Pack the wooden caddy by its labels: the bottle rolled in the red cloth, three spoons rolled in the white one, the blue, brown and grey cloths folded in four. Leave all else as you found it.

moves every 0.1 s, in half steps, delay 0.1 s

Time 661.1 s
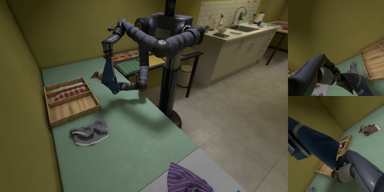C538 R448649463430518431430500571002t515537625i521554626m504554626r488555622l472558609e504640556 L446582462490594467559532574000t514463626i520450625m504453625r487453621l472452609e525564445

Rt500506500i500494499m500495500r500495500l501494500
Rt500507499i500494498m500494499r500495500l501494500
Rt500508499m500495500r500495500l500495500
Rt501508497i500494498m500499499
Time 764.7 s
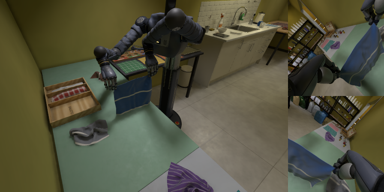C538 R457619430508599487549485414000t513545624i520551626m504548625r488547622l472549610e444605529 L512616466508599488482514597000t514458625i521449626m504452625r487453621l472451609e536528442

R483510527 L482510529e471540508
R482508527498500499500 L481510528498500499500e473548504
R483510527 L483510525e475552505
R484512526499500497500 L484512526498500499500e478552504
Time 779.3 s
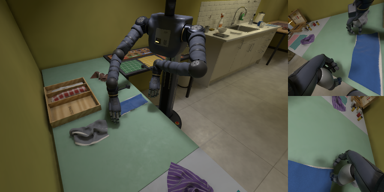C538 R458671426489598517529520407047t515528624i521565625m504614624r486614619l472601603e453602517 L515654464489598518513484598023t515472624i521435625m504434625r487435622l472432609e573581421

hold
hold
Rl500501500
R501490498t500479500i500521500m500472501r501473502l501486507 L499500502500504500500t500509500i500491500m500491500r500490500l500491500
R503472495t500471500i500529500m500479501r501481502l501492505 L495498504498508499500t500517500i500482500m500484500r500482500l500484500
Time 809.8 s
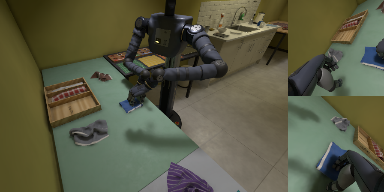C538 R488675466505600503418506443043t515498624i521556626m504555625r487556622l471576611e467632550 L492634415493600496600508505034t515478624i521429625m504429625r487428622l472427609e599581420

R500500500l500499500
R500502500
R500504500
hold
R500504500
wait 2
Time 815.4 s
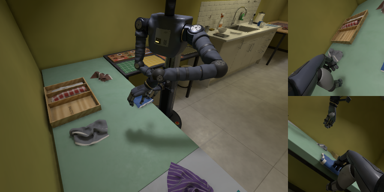C538 R512678481437567460446426461043t515499624i521557626m504556625r487556622l471576611e493639554 L492634415493600496600508505034t515478624i521429625m504429625r487428622l472427609e599581420

Rt502520500
Rt502517499
hold
hold
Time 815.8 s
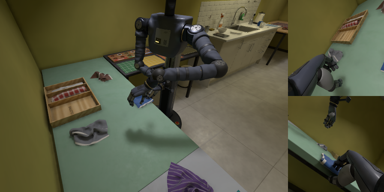C538 R512678481437567460446426461016t518525625i521557626m504556625r487556622l471576611e493639554 L492634415493600496600508505034t515478624i521429625m504429625r487428622l472427609e599581420

hold
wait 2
R502502501
R504502502e508502511
R505502503e510504516
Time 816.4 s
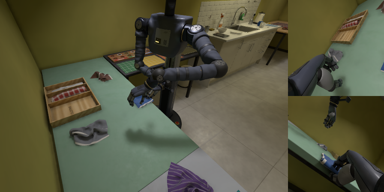C538 R512678481437567460446426461014t519527624i522557626m504556626r487556622l471576611e493639554 L492634415493600496600508505034t515478624i521429625m504429625r487428622l472427609e599581420

R504502505e510504516
R503502504e509502514
R503502504e510502512
hold
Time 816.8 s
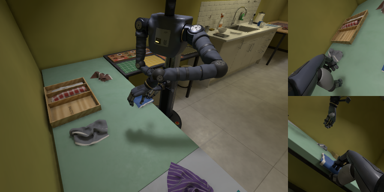C538 R513678482437567460446426461015t519527624i522557626m504556626r487556622l471576611e496640557 L492634415493600496600508505034t515478624i521429625m504429625r487428622l472427609e599581420

hold
hold
Rt500508500
hold
Rt500508500
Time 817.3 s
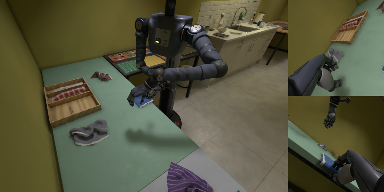C538 R513678482437567460446426461010t519532625i522558626m504557626r487556622l471576611e496640558 L492634415493600496600508505034t515478624i521429625m504429625r487428622l472427609e599581420

Rt501510499
hold
hold
hold
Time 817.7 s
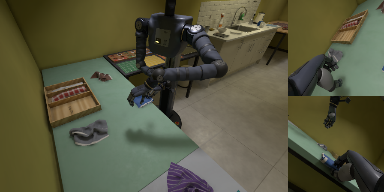C538 R513678482437567460446426461004t519539624i522559626m504557626r487556622l471576611e496640558 L492634415493600496600508505034t515478624i521429625m504429625r487428622l472427609e599581420

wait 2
R500500500t496504500i499492499m500494499r500495500l502503498
R502498501e505502512
R502496501t497505500i499494499m500493499r500494500l501501499e510502516
R501496503t498502499i500497499m500493499r500494500l500496500e508500515
R501496503m500492499l500495500e507500513
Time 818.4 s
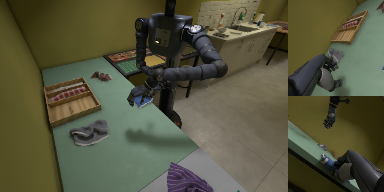C538 R513677482437567460446426461002t516538626i521556627m504554627r487551622l472578609e497640560 L492634415493600496600508505034t515478624i521429625m504429625r487428622l472427609e599581420

Rt500508497i500493498m500497498l500493500e507502513
R500498500t501517494i499489496m500496496l500487500
Rt502526490i499485494m501493495l500480500
R500500500t502528489i499484494l500480500
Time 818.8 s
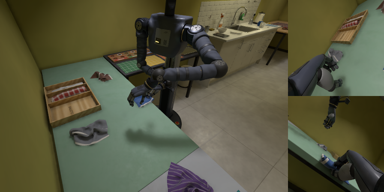C538 R513677482437567460446426461000t516539625i521555626m504553626r487548622l472562610e498641562 L492634415493600496600508505034t515478624i521429625m504429625r487428622l472427609e599581420

hold
hold
hold
hold
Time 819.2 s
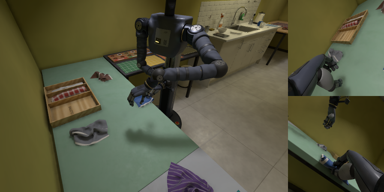C538 R513676483437567460446426461000t517540625i524555627m505554626r487548622l472549610e498641562 L492634415493600496600508505034t515478624i521429625m504429625r487428622l472427609e599581420

R500492500
R498482499e502500514
R496470498e506502523
R496464498e508502524
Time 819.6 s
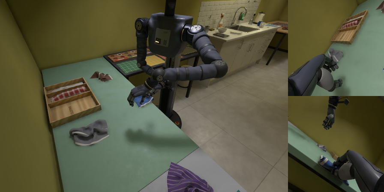C538 R513673482437567461446426461000t517540625i524555627m505554627r487547622l472549610e499641564 L492634415493600496600508505034t515478624i521429625m504429625r487428622l472427609e599581420

R491464495496498503500e506500523
R483466493495498504500e506500523
R476468490495500504500e501500521
R472470490495500504500e490500511
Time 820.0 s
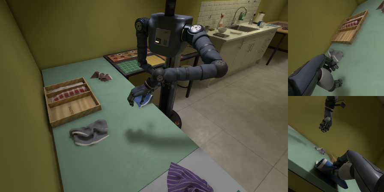C538 R509664480436564458448424462000t517540625i524555627m505554627r487547622l472549610e499641569 L492634415493600496600508505034t515478624i521429625m504429625r487428622l472427609e599581420

R468472488497500505500
R467474490497500505500
R469476491495500504500
R469476491
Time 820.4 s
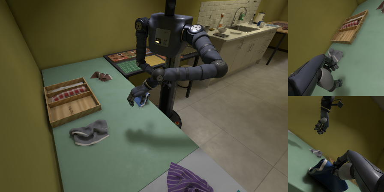C538 R503659478434562457450421464000t517540625i524555627m505554627r487547622l472549610e495641570 L492634415493600496600508505034t515478624i521429625m504429625r487428622l472427609e599581420

R468476492
R468476492497500501500
R467476494496500503500
R466478496
